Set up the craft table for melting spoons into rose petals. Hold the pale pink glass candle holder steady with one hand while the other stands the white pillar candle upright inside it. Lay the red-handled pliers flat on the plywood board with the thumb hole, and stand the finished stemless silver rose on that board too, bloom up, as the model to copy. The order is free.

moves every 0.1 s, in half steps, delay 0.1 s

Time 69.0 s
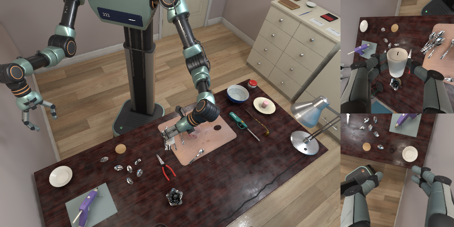C553 R379693374525594476431500428062t500460646i512539646m488539646e381660463 L513702370445583503566542562034t500526645i512475646m488475646e544663448

hold
hold
hold
hold
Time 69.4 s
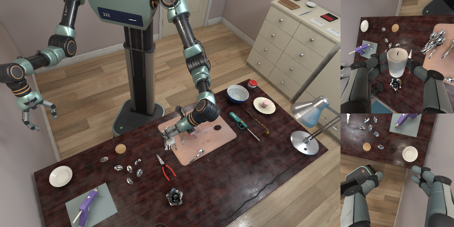C553 R379693374525594476431500428062t500460646i512539646m488539646e381660463 L514702370444583502566543562034t500526645i512475646m488475646e544663448

L499498502
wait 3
R498500503 L498500503
R500508504e499508497 L498508503e494510494
R500522504e499520497 L500520504e496524495
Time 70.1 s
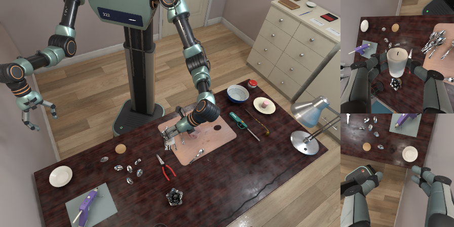C553 R379693374525594476431500428062t500460646i512539646m488539646e381660463 L514702369444583502566543562034t500526645i512475646m488475646e544663448

R500534504e499532497 L500532504e496536495
R499542502e499536497 L499540502e494540494
R499548502e499540497 L498548503e493542496
R498548503e498540499 L498546503e493542496
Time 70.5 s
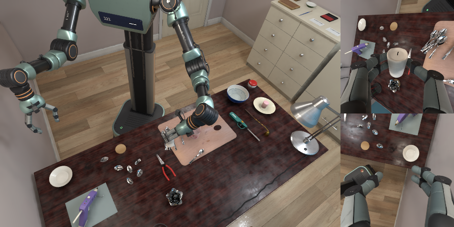C553 R379700374525594476431500428062t500460646i512539646m488539646e381667464 L514709370444583502566543562034t500526645i512475646m488475646e544670448

R498544503e499538497 L500542504e493542496
R498536503e498536496 L498534503e496538495
R498536503e499536497 L500536504e496540495
R498536503e499536497 L500536504e496540495
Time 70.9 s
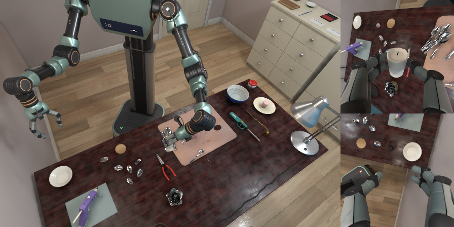C553 R379710374525594476431500428062t500460646i512539646m488539646e381676464 L513719370444583502566543562034t500526645i512475646m488475646e544679448

R501540503e499538497 L501538503e494540494
R501538503e500536496 L499536502e494540494
R501538503e499538497 L498536503e494540494
R498538503e498538496 L498538503e494540494
